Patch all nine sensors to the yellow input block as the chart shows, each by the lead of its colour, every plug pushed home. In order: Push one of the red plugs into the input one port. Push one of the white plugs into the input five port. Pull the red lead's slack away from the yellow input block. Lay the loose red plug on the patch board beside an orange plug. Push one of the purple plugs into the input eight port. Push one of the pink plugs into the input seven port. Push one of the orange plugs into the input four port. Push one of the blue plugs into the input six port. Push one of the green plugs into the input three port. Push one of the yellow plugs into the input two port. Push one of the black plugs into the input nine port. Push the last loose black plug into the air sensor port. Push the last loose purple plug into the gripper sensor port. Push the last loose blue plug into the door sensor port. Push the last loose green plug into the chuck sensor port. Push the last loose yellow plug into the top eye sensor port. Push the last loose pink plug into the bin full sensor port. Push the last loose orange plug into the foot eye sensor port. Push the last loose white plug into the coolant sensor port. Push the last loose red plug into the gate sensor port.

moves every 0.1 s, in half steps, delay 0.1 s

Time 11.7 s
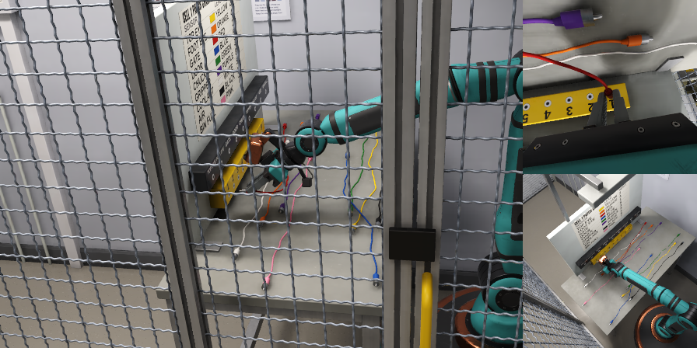C528 R469709619424563513484501401013

R486508501
hold
hold
hold
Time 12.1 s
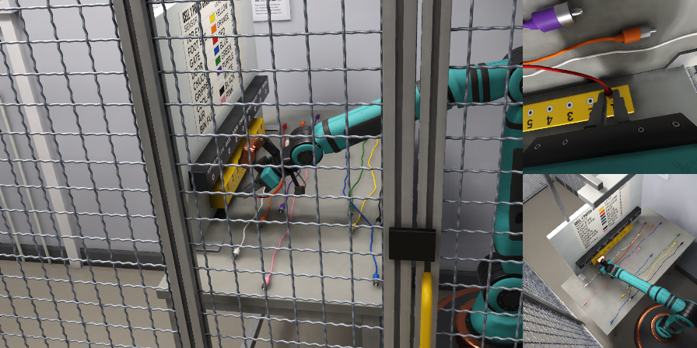C528 R466711619424563519476501403013

hold
R493496504498502499500
R485496506498506499500
R479496505
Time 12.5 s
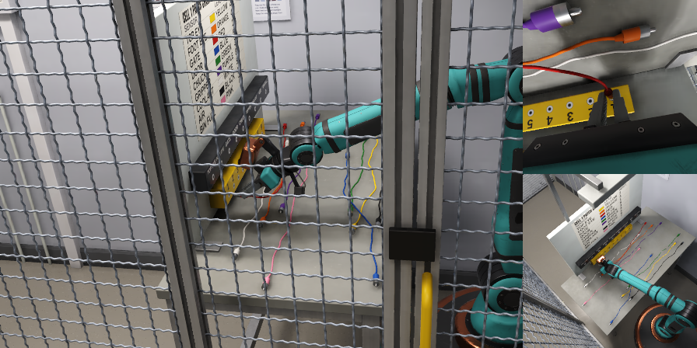C528 R466711619424563519476500403013

R479498506
R481498505501502502500
R481498505
R481498505501500504500
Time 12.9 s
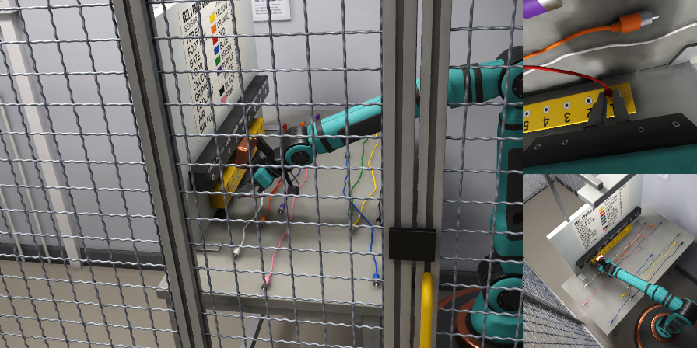C528 R463711620426564521473500404013

R481498505
R483498505
hold
R497496503501500502500
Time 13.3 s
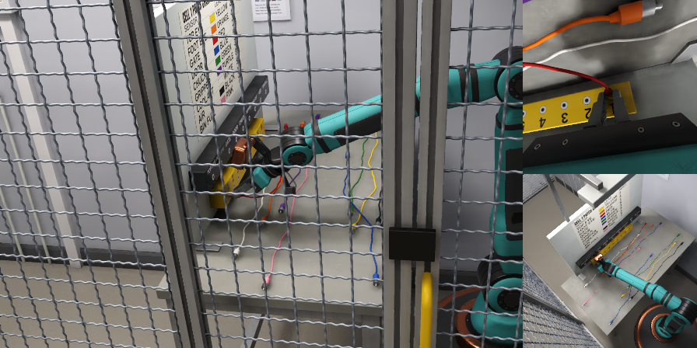C528 R461711620425563521473500404013

R504496501500500500500
hold
hold
R504496499
